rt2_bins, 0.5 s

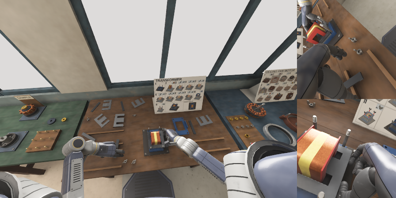R 339 -144 820, 1 35 -94, 100 -3 0, 23, tips 16 21 107, 17 73 108, 6 44 74, -10 40 66, -21 39 60. L 269 193 862, 12 -1 -99, 9 100 0, 96, tips 15 12 123, 23 -106 124, 6 -106 125, -10 -40 66, -21 -39 60. Base. Camera 109 -9 1540, 65 -7 -76, -10 -99 0

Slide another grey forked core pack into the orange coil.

0 128 136 128 128 128 128 195 129 128 129 128 128 128 128 128 128 128 128 128 128 128 128 128 128 128 128 128 128 1 128 128 128 128 128 128 128 128 128 128 128 128 128 128 128 128 128 128
